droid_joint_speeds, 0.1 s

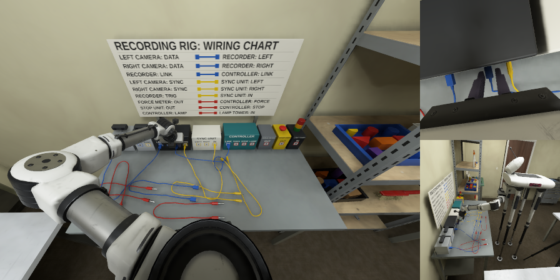R joints -70 101 110 102 -83 -49 -37, 792 193 75, 38 0 -92, 2 -100 0, 24. Torso joints 678. Base. Head 0 46. Camera 251 0 671, 70 0 -72, 0 -100 0

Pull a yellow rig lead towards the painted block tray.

[-0.02, 0.33, -0.07, 0.56, 0.07, -0.16, -0.81, 0.78, 0.005, 0.000, 0.000, 0.00, 0.00, 0.00]
